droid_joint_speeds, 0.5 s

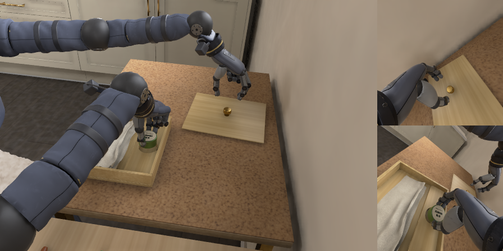R joints 87 42 -78 102 94 -64 -5, 532 -81 59, 0 0 -100, 44 90 0, 40, tips 15 18 124, 24 73 125, 6 73 126, -10 43 56, -22 42 51. L joints 91 0 -59 26 58 -67 7, 782 62 87, 0 0 -100, -96 28 0, 52, tips 15 -14 125, 24 -81 125, 6 -81 125, -10 -41 66, -21 -39 60. Torso joints 503. Base. Camera 529 -694 557, 14 78 -61, 99 -14 5

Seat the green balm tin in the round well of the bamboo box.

[-0.03, 0.00, -0.01, 0.01, -0.03, 0.03, 0.00, 0.73, 0.000, 0.000, 0.000, 0.000, 0.000, 0.000, 0.000, 0.000, 0.000, 0.000, 0.000, 0.000, 0.000, 0.000, 0.000, 0.00, 0.00, 0.00, 0.00, 0.00, 0.00, 0.00, 0.46, 0.000, 0.000, 0.000, 0.000, 0.000, 0.000, 0.000, 0.000, 0.000, 0.000, 0.000, 0.000, 0.000, 0.000, 0.000, 0.000, 0.000, 0.000, 0.000]
